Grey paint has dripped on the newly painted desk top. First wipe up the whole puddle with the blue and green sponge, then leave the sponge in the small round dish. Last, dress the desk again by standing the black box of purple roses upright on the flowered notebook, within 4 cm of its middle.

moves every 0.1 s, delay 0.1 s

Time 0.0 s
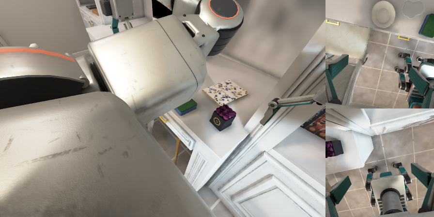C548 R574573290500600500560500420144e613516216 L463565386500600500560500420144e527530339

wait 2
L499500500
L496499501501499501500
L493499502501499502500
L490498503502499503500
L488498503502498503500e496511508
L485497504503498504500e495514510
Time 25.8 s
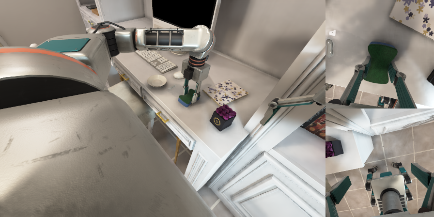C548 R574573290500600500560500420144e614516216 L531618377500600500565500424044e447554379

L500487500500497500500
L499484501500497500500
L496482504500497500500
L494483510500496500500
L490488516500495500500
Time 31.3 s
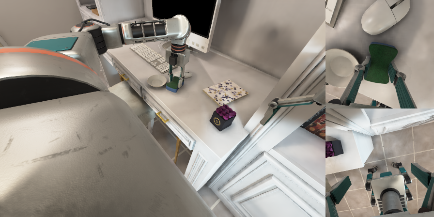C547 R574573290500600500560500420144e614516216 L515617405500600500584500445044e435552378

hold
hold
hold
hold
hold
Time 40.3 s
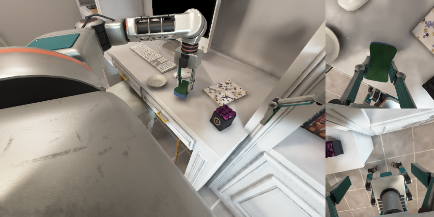C548 R574573290500600500560500420144e614516216 L524609387500600500584500446044e440549378

L482500521500488501500
L482501520500488501500
L482501519500488500500
L483503518500489500500
L485507516500489500500
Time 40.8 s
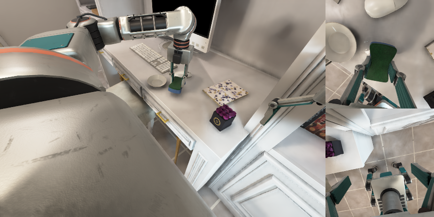C548 R574573290500600500560500420144e614516216 L516609395500600500593500462044e434548377

L488511513500490500500
L493515508501491500500
L496516505501492500500
L498515501501493500500
L499513500500494500500
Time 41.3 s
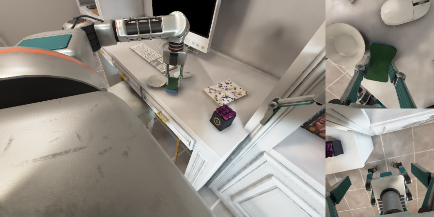C548 R574573290500600500560500420144e614516216 L512614399500600500597500475044e431549377

L499510500500496500500
L500506500
L500505500500499500500
hold
hold
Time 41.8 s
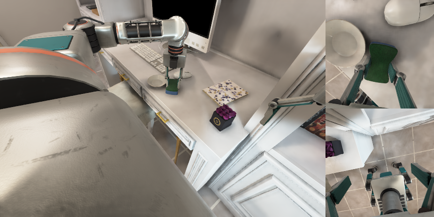C547 R574573290500600500560500420144e614516216 L512617399500600500598500480044e431550377

L500502500
hold
hold
hold
hold
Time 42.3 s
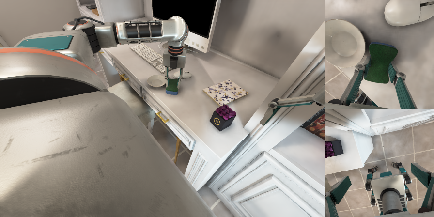C548 R574573290500600500560500420144e614516216 L512617399500600500598500481044e431550377

L501501500
L502501499500501500500
L503502499500502500500
L503502498500503500500
L504501498500503500500
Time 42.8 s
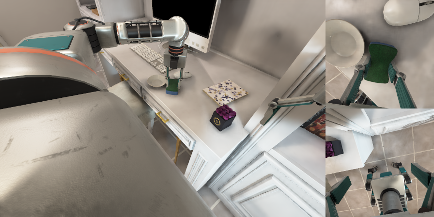C548 R574573290500600500560500420144e614516216 L513617399500600500598500479044e431550377

L505501498500503500500
L506501497500503500500
L506502497500504500500
L507501497500504500500
L507501496499505500500
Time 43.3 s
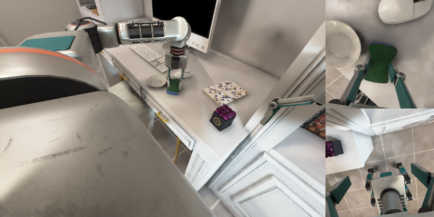C548 R574573290500600500560500420144e614516216 L514617399500600501597501475044e433551377

L508501496499505500500
L508501496500505499500
L508502495500504499500
L507501495500505499500
L507501494499505500500
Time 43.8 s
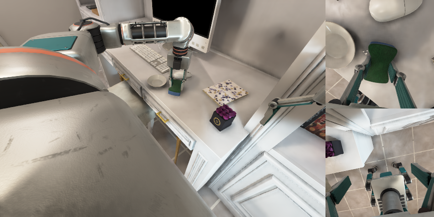C548 R574573290500600500560500420144e614516216 L517617397500600500595500469044e435551377

L507501494499505500500
L507502493500505500500
L507502493500505500500
L506502493500505500500
L506501493499505500500
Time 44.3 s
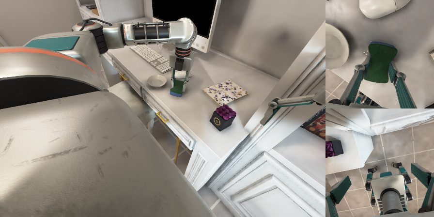C548 R574573290500600500560500420144e614516216 L519617395500600501593501463044e437552378

L505501493499505500500
L505502493499504499500
L505502494500504499500
L504502494500504500500
L504501494500504500500
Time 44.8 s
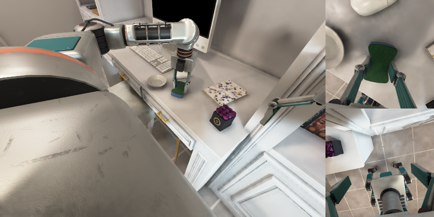C548 R574573290500600500560500420144e614516216 L521617393500600501590500457044e438552378

L504502494499503500500
L503502495499503500500
L503502496
L502502496
L502501497500502500500
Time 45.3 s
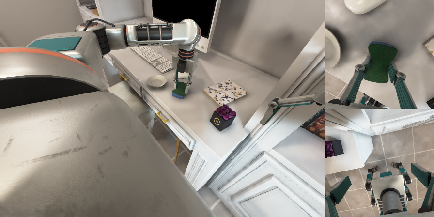C548 R574573290500600500560500420144e614516216 L522617392500600500589500454044e439552378

hold
hold
hold
L500500498
L500498498
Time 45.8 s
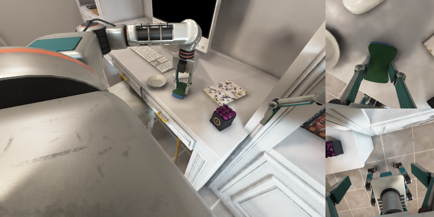C548 R574573290500600500560500420144e614516216 L523617391500600501588501453044e439552378

L500494499499501500500
L500489500499502500500
L500484501
L500480501500503500500
L498477501500503500500
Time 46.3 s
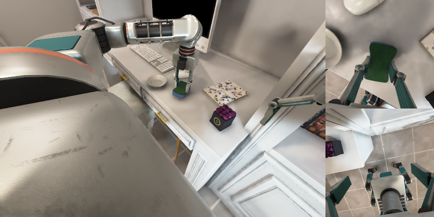C548 R574573290500600500560500420144e614516216 L523613391500600500587500451044e439551378

L496475503500504500500
L490477506500504500500
L484481509500505500500
L478488512500505500500
L473493515500505501500
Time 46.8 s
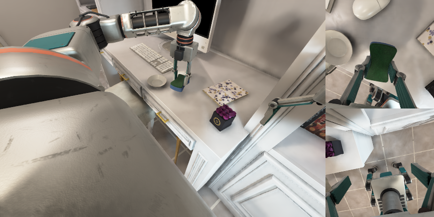C548 R574573290500600500560500420144e614516216 L519604393500600500584500446044e437548378

L471498517499505501500
L470501518499505501500
L469501518500505500500
L470500517500505500500
L470499516500504500500
